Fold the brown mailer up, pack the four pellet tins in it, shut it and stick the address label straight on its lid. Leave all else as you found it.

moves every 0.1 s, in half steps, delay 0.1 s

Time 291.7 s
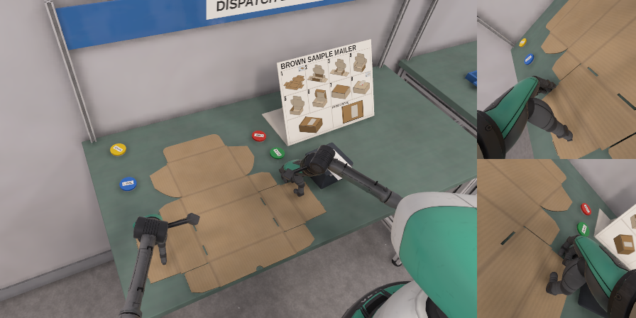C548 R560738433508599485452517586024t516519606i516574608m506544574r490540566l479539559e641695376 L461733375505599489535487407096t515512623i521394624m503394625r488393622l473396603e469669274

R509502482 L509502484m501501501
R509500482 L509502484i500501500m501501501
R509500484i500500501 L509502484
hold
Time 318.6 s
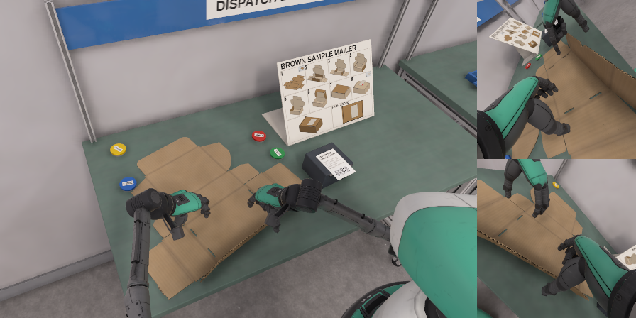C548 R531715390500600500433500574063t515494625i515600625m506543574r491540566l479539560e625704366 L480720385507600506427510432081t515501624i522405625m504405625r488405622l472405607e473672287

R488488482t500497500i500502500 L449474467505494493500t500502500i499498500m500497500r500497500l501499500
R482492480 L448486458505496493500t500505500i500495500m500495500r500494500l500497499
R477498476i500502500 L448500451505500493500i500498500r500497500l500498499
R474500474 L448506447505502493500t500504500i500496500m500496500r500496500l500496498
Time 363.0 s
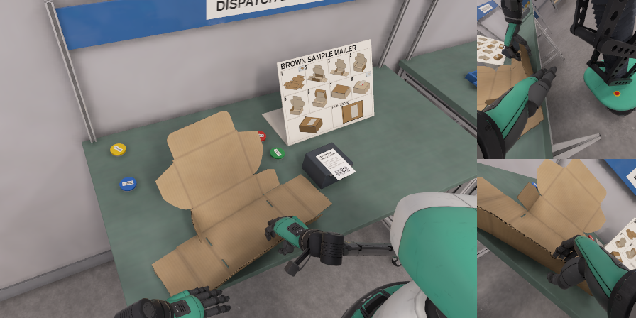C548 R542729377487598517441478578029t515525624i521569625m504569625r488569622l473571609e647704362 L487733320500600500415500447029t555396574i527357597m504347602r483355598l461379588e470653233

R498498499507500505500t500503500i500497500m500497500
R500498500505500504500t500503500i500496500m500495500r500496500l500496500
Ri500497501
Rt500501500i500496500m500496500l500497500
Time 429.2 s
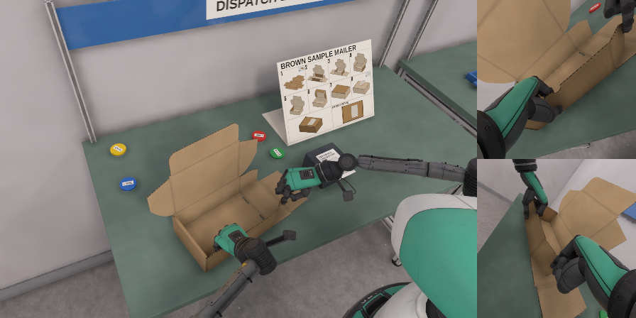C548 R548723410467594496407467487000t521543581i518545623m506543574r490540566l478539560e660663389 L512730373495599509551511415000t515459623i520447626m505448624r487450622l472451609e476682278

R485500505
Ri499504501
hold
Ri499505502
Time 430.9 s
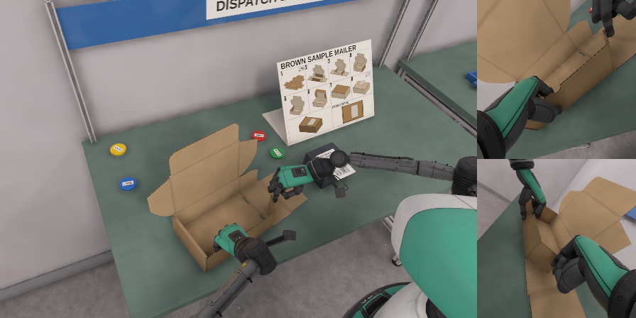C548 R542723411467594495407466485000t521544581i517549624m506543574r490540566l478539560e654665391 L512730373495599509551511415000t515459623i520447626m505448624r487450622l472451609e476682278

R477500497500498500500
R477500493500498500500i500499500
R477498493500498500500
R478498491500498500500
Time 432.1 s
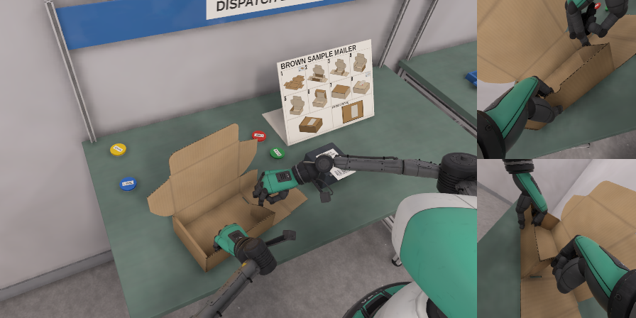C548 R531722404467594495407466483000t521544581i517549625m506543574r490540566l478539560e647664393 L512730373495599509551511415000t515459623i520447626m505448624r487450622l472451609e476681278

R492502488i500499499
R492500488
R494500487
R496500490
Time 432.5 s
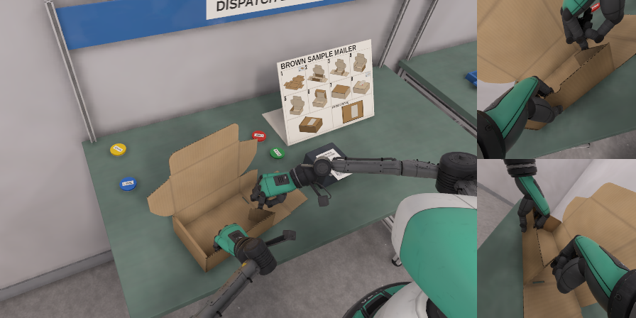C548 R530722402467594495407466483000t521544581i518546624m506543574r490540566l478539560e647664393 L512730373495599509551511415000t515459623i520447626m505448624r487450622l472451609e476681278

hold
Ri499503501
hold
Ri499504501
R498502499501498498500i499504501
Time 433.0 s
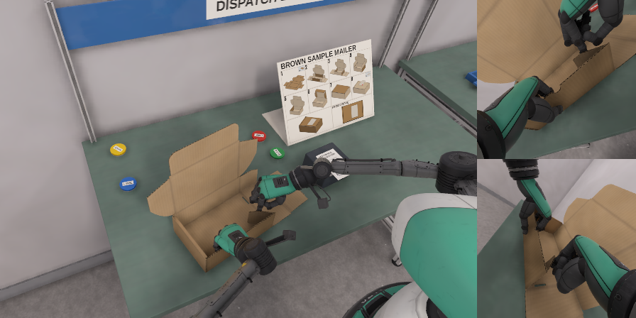C548 R530722401467594495407466483000t521544581i517546624m506543574r490540566l478539560e647664393 L512730373495599509551511415000t515459623i520447626m505448624r487450622l472451609e476681278

R497500497500494494500i499504501
R496498494502490490500i499505501
R496498494502490490500
R496498494502490490500i499505502
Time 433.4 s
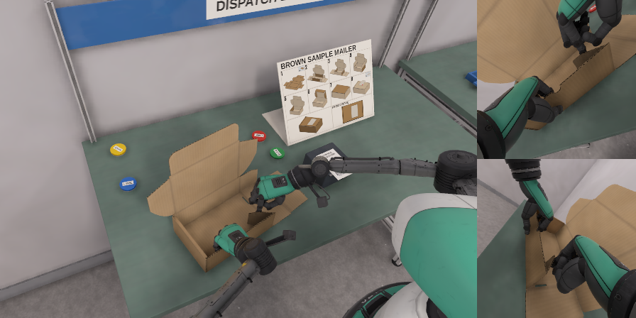C548 R529722399471596494407471478000t521544581i517547624m506543574r490540566l478539560e644663394 L512730373495599509551511415000t515459623i520447626m505448624r487450622l472451609e476681278

R496500494499492491500i499506502
R496500494497492492500i499505501
R498500495497494492500
R498500495499494493500i499502501
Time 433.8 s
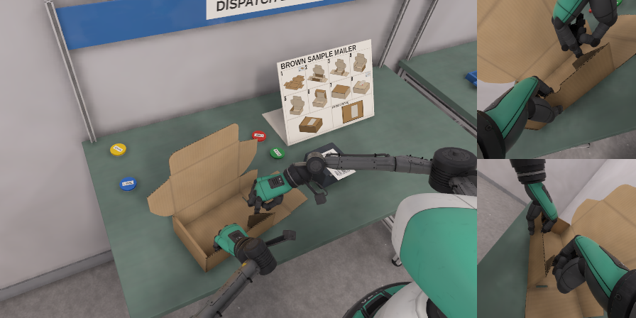C548 R529722398477597491407476473000t521544581i517551625m506543574r490540566l478539560e641662395 L512730373495599509551511415000t515459623i520447626m505448624r487450622l472451609e476681278

R498500495499494493500i500499500
R498500495497492492500
R497498497497492492500i500497499
R498498495497494492500i500497499
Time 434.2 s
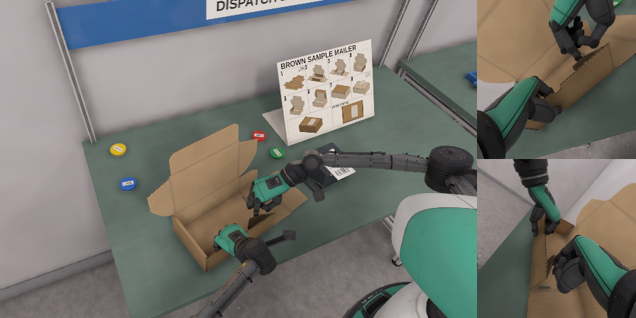C548 R529722396483598489407480468000t521544581i517552626m506543574r490540566l478539560e638662396 L512730373495599509551511415000t515459623i520447626m505448624r487450622l472451609e476681278

R500498496496494494500i500499500
R500500496496494494500i499502500
R498500495498492495500i500500499
R498500495498494495500i500497499
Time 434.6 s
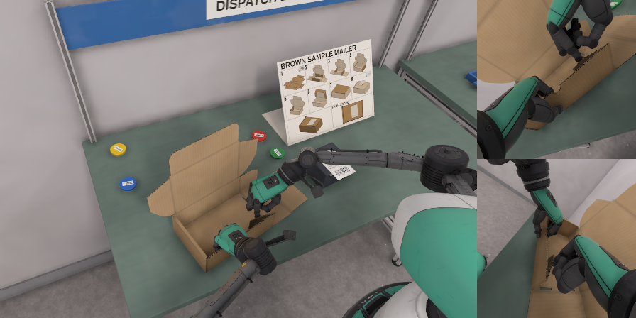C548 R529721395488598486408484465000t521544581i517550625m506543574r490540566l478539560e636662396 L512730373495599509551511415000t515459623i520447626m505448624r487450622l472451609e476681278

hold
Ri500501500
Ri500501500
hold
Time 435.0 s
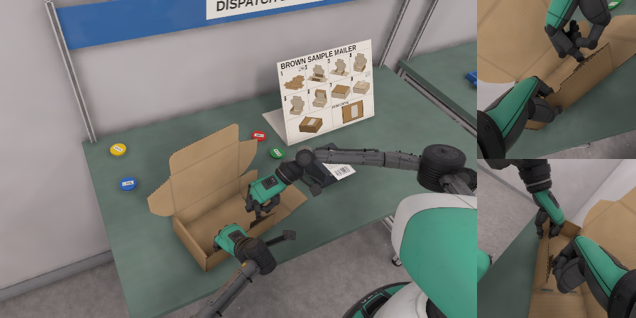C548 R529721394490598485408485463000t521544581i517547624m506543574r490540566l478539560e635662396 L512730373495599509551511415000t515459623i520447626m505448624r487450622l472451609e476681278

R500502500
R501502498
R503502497
R504502495i499503501
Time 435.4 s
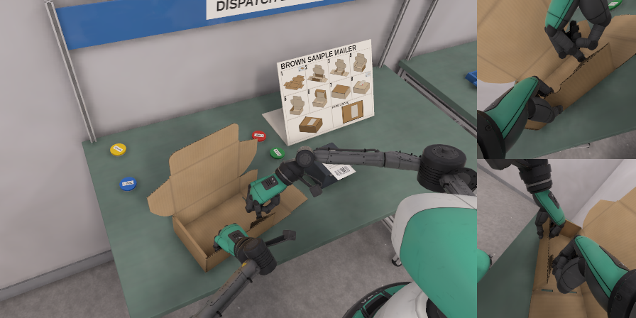C548 R529721394490598485408485463000t521543581i518546624m506543574r490540566l478539560e635662396 L512730373495599509551511415000t515459623i520447626m505448624r487450622l472451609e476681278

hold
hold
Ri499503501
Ri499503501
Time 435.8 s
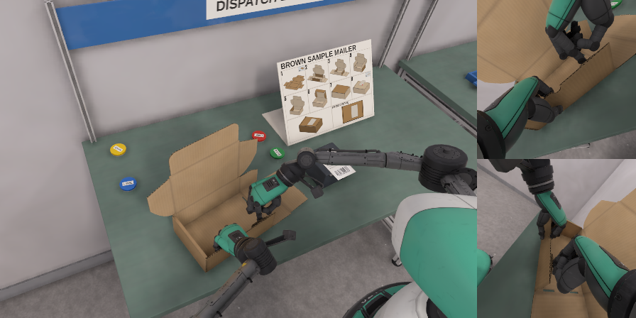C548 R530722393490598485408485463000t521544581i517547624m506543574r490540566l478539560e636662396 L512730373495599509551511415000t515459623i520447626m505448624r487450622l472451609e476681278

Ri499503501
hold
hold
R501488509505504504500
R500478515510508508500
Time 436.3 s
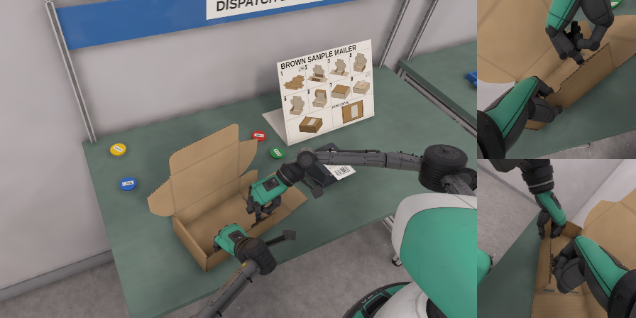C548 R530721393490598485408485463000t521544581i517550625m506543574r490540566l478539560e636661396 L512730373495599509551511415000t516459623i520447626m505448624r487450622l472451609e476681278

R501472520510510513500i500499500e527480502
R502474522510510513500i500498499
R506482533506510513500
R511488543499510514500
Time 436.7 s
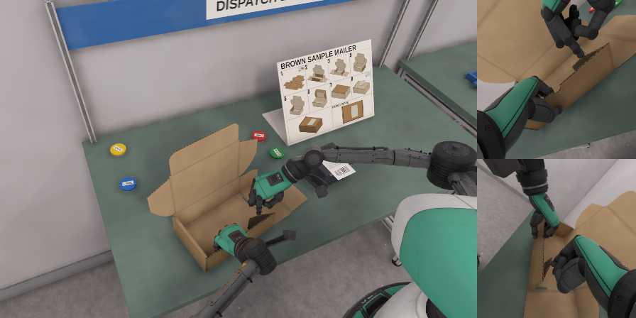C548 R530716398481598494407480468000t521544581i517548625m506543574r490540566l478539560e642659396 L512730373495599509551511415000t516459623i520447626m505448624r487450622l472451609e476682278

R515494549494510515500i500498500
R515492549496510516500
R515492549496510516500
R513494548496508516500i500501500
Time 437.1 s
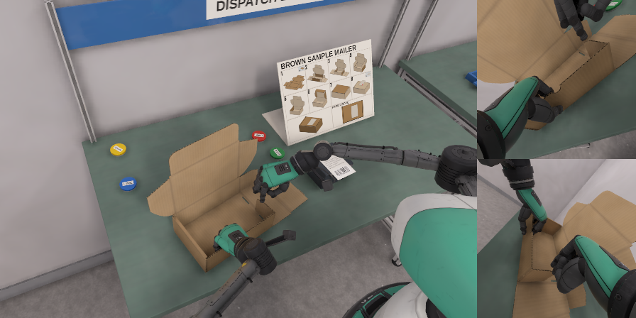C548 R533714407470595493408469475000t521544581i517547624m506543574r490540566l478539560e647661394 L512730373495599509551511415000t515459623i520447626m505448624r487450622l472451609e476682278

R513500555494508515500
R514504557497508514500
R515508560497506514500
R517508561497506512500
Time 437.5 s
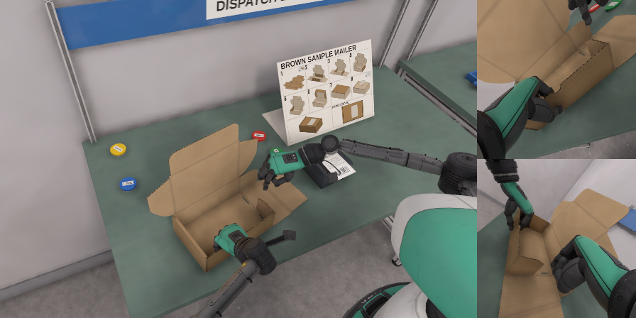C548 R536713418460591493411459482000t521544581i517548624m506543574r490540566l478539560e649666392 L512730373495599509551511415000t516459623i520447626m505448624r487450622l472451609e476682278

R517508561497506512500
R515508560497506512500
R506514561498504510500e477514499
R497518561499502508500
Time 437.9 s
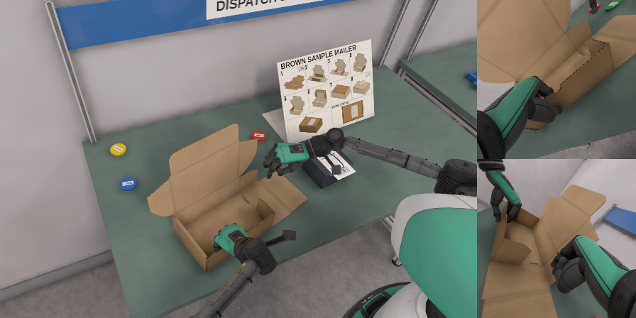C548 R539715430452587493414451486000t521544581i517548624m506543574r490540566l478539560e647670391 L512730373495599509551511415000t516459623i520447626m505448624r487450622l472451609e476682278

R492518564499502508500
R491522559500502506500
R484522545500500504500
R477520530499500502500
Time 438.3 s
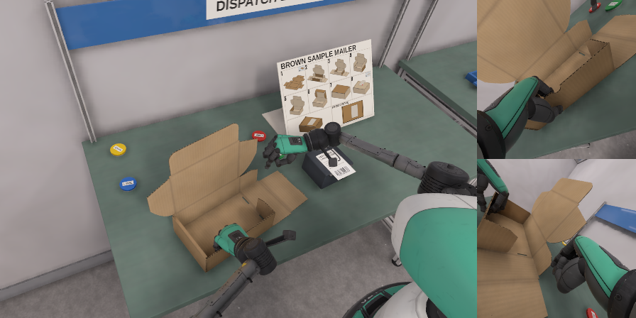C548 R537719442447584492417446487000t521544581i517548624m506543574r490540566l478539560e635673392 L512730373495599509551511415000t516459623i520447626m505448624r487450622l472451609e476682278

R473518524499500502500
R471516523
R474516511
R475512498
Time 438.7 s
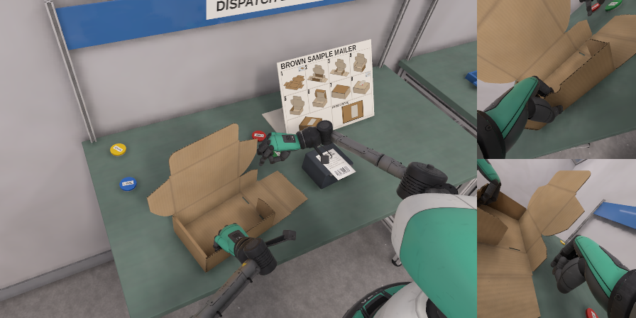C548 R532722446446583492418445487000t521544581i517548624m506543574r490540566l478539560e623674392 L512730373495599509551511415000t516459623i520447626m505448624r487450622l472451609e476682278

R478510496
R478508496
R486506497
hold
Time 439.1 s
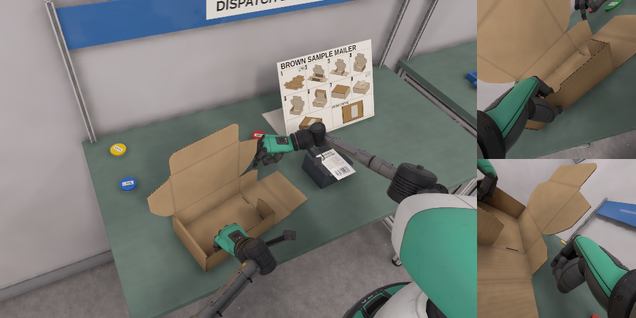C548 R528724445446584492417445487000t521544581i517548624m506543574r490540566l478539560e620675391 L512730373495599509551511415000t516459623i520447626m505448624r487450622l472451609e476682278

hold
hold
R495504496
R491506490499500502500
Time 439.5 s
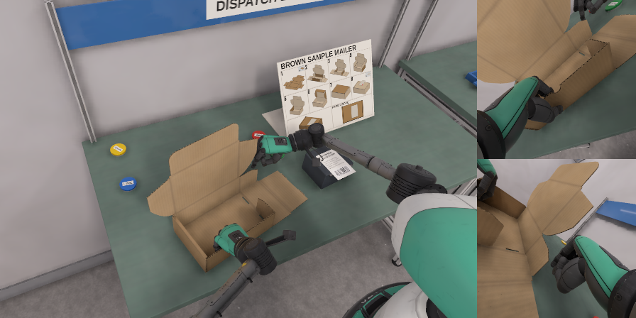C548 R527724444446584492417445487000t521544581i517548624m506543574r490540566l478539560e620675391 L512730373495599509551511415000t516459623i520447626m505448624r487450622l472451609e476682278

R490508487
R492506488
R499504487
R510500485
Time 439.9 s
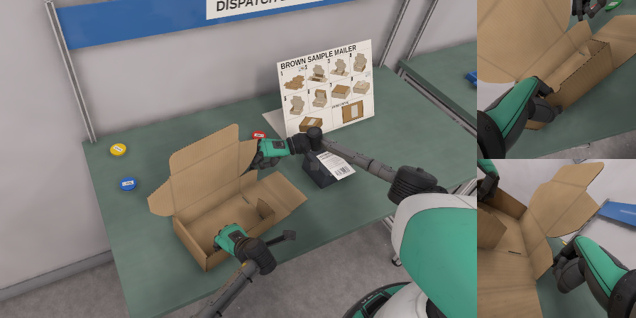C548 R526725441445583492418445487000t521544581i517548624m506543574r490540566l478539560e622676390 L512730373495599509551511415000t516459623i520447626m505448624r487450622l472451609e476682278

R517498485
R517498483
R514500482i499504502
R510500480i500499500
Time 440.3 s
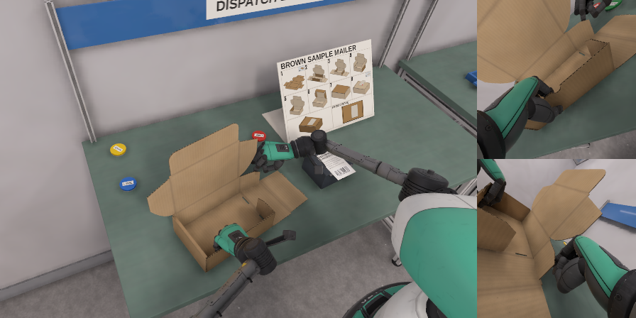C548 R529725438445583492418445487000t521544581i517549625m506543574r490540566l478539560e631678390 L512730373495599509551511415000t516459623i520447626m505448624r487450622l472451609e476682278

R509498478i499503501
R509498478i500499500
R507498477501500498500i500499500
R503496477503502497500
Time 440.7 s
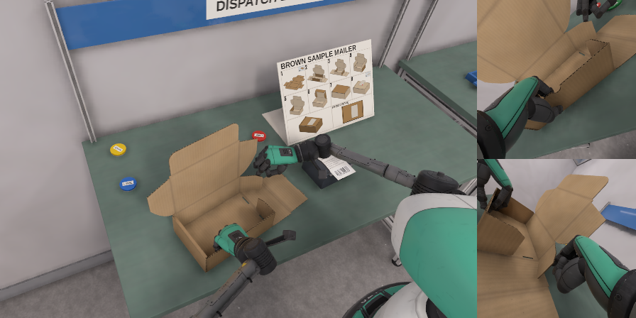C548 R531724433446584492417445487000t521544581i517551626m506543574r490540566l478539560e637678389 L512730373495599509551511415000t516459623i520447626m505448624r487450622l472451609e476682278

R501498477506502496500i501495498
R501498477506502496500i501495498
R501500486i501496498
Ri501497499
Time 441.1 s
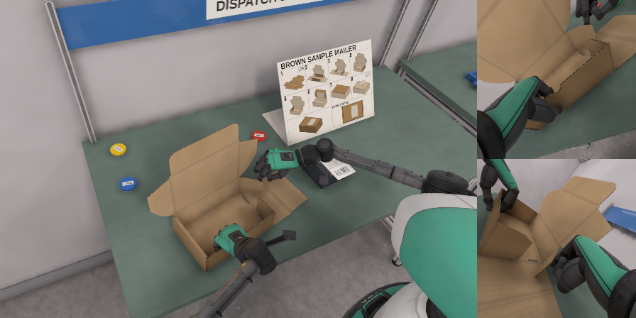C548 R532723428448585497416448486000t521544581i518546623m506543574r490540566l478539560e642677389 L512730373495599509551511415000t516459623i520447626m505448624r487450622l472451609e476682278

hold
R497500501i500499500
R498500499i500498499
R495498491503502499500
R494498483504504495500i500499500
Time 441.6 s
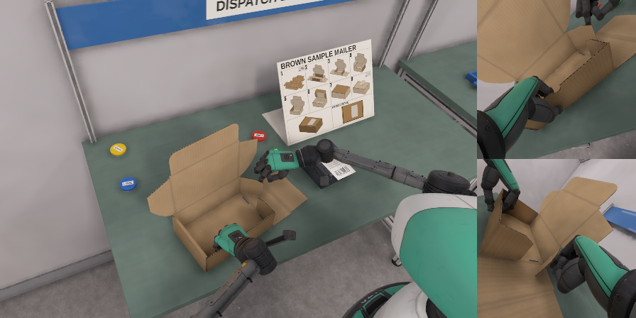C548 R531723428448585496416448486000t521544581i518544623m506543574r490540566l478539560e643677389 L512730373495599509551511415000t516459623i520447626m505448624r487450622l472451609e476682278

R492498477504506495500i499501500
R492498477506506496500
R489498478506506496500i500502500
R487498480506508496500i499504501
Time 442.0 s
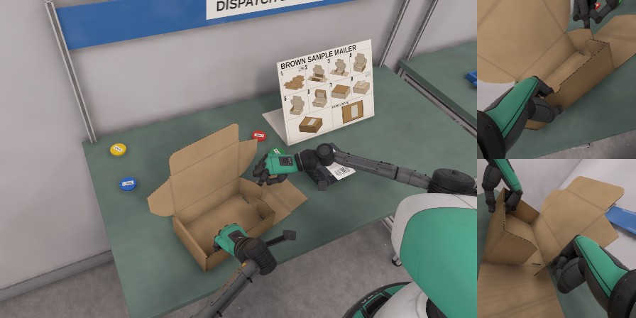C548 R530723424450587502414451488000t521543581i518544623m506543574r490540566l478539560e646674389 L512730373495599509551511415000t516459623i520447626m505448624r487450622l472451609e476682278

R484500481504510495500i499505501
R484500481504512495500i499506501
R483500484504512495500
R480500485506512496500i499503501
